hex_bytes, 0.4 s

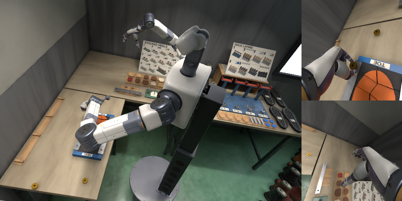R -38 634 1244, 0 100 0, -90 0 44, 96, tips 15 -12 123, 21 106 124, 4 106 125, -13 107 122, -28 104 102. L -260 1000 874, 0 100 0, 67 0 -74, 15, tips 15 -25 124, 15 -66 125, 6 -45 63, -10 -43 56, -22 -42 51. Camera 1066, 11 68 73, 99 -16 0

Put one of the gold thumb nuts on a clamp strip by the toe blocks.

8008008008008008000008008008008008008008008008008008008008008008007FF80081C800800800FE6800800800800800800800800800800800800800800800
